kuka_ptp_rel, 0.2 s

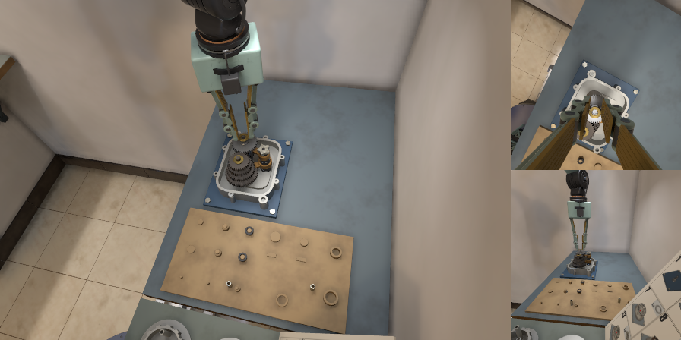R joints 26 38 111 0 31 -46, 674 -310 132, 0 0 -100, 34 -94 0, 23. Torso joints 155. Camera 213 -510 733, 50 20 -84, 23 -97 -10

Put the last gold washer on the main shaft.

PTP_REL {A1 0.00, A2 0.19, A3 0.04, A4 0.00, A5 -0.23, A6 0.00}
GRIP(19.1)
